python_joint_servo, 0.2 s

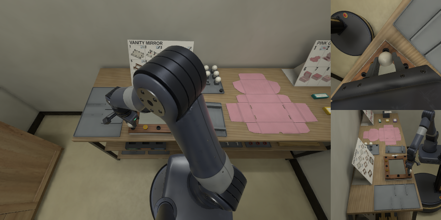R joints -63 40 89 0 51 84, 267 406 899, 0 -1 -100, 36 93 -1, 38. Torso joints 504. Base. Camera 8 168 1515, 52 10 -85, 20 -98 0
arm.servo_j([-1.099, 0.702, 1.545, -0.004, 0.898, 1.466])
arm.gripper.move(0.038)
torso.move(0.504)
base.move(0.000, 0.000, 0.000)

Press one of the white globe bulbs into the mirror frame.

arm.servo_j([-1.102, 0.714, 1.553, -0.007, 0.867, 1.471])
arm.gripper.move(0.000)
